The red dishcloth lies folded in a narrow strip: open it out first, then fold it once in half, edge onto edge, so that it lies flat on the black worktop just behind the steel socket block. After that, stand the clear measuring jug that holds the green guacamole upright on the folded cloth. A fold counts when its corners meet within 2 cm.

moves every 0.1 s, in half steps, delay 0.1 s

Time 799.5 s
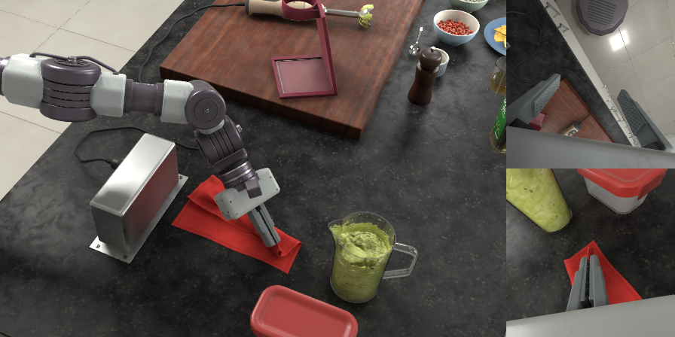C549 R518754420548566442423500437002e425687457 L410682562500600500464500593104e340608582

hold
R493496503
R492494502
hold
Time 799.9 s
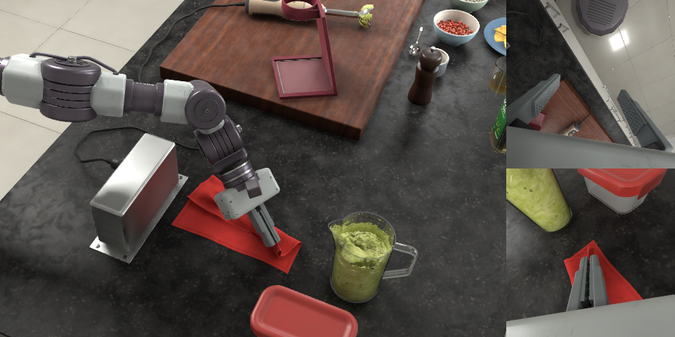C549 R517754421548566442423500436002e425687457 L410682562500600500464500593104e340608582

R494496501
hold
hold
hold
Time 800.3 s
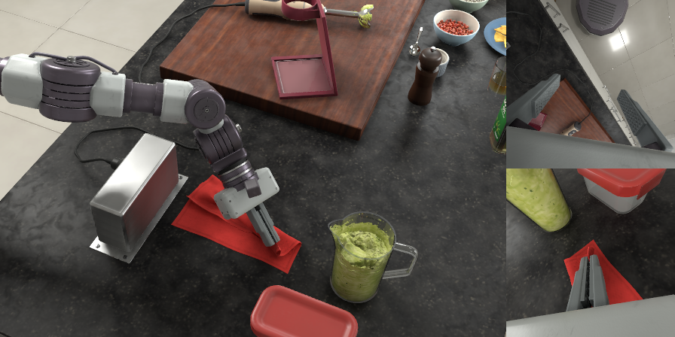C549 R517754421548566442423500437002e425687456 L410682562500600500464500593104e340608582

R507478516497488505500
R519464530495474511500
R528460546495466511500
R531474552493464507500
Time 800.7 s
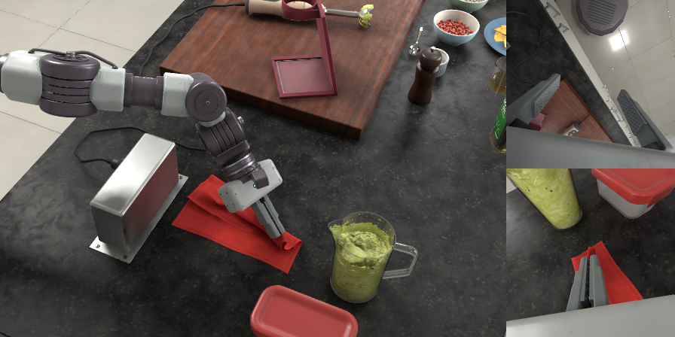C549 R520751423550567445428496430002e425685457 L410682562500600500464500593104e340608582

R536494555491464504500
R535516554489464503500
R530534547490464505500
R522542537490466508526e503544511
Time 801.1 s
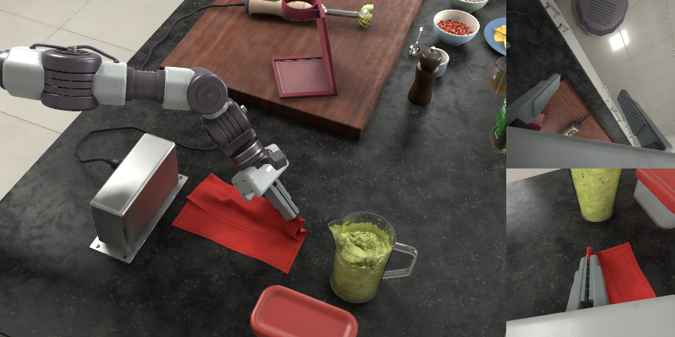C549 R528751435561566456450488414002e426684459 L410682562500600500464500593104e340608582

R507522523494478506500
R494500510
R495486509
R495482511
